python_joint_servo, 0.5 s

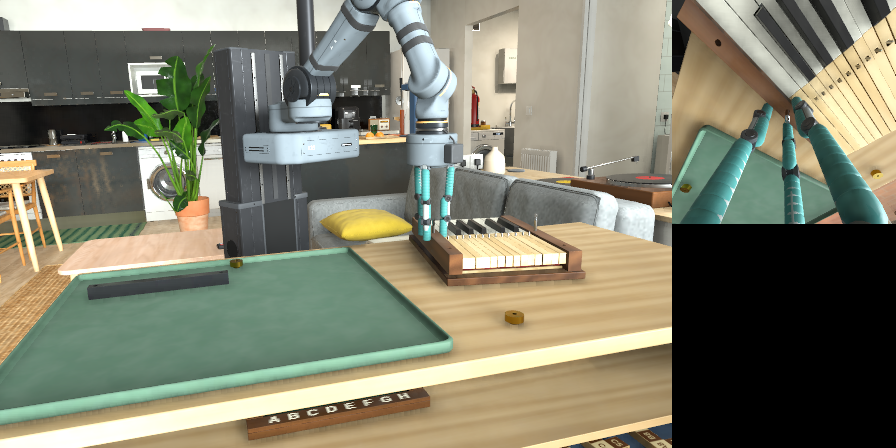R joints 24 -24 44 110 -8 31 34, 560 -61 64, -1 0 -100, 66 75 -1, 36. Torso joints 791. Base. Camera 1149 -894 303, -71 68 -21, 70 72 -4
arm.servo_j([0.410, -0.416, 0.760, 1.921, -0.143, 0.544, 0.591])
arm.gripper.move(0.036)
torso.move(0.791)
base.move(0.000, 0.000, 0.000)

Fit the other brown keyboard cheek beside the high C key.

arm.servo_j([0.416, -0.418, 0.761, 1.920, -0.124, 0.543, 0.569])
arm.gripper.move(0.051)
